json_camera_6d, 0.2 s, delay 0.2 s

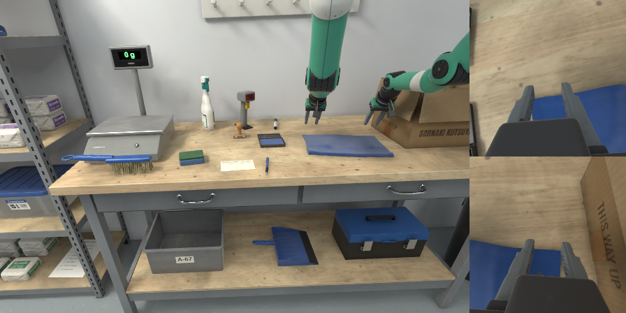R 613 -153 1104, 11 50 86, 99 4 -15, 35. L 357 -163 1145, 12 48 87, 99 4 -16, 35. Base. Camera 1355, -4 -89 -45
{"right": {"position": [0.613, -0.153, 1.104], "rotation": [0.115, -0.864, 0.491, 0.987, 0.044, -0.154], "gripper": 0.035}, "left": {"position": [0.357, -0.163, 1.145], "rotation": [0.111, -0.874, 0.473, 0.987, 0.041, -0.156], "gripper": 0.035}, "base": [0.000, 0.000, 0.000]}

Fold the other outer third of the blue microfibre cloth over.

{"right": {"position": [0.614, -0.140, 1.111], "rotation": [0.115, -0.864, 0.491, 0.987, 0.044, -0.154], "gripper": 0.035}, "left": {"position": [0.357, -0.149, 1.152], "rotation": [0.111, -0.874, 0.473, 0.987, 0.041, -0.156], "gripper": 0.035}, "base": [0.000, 0.000, 0.000]}
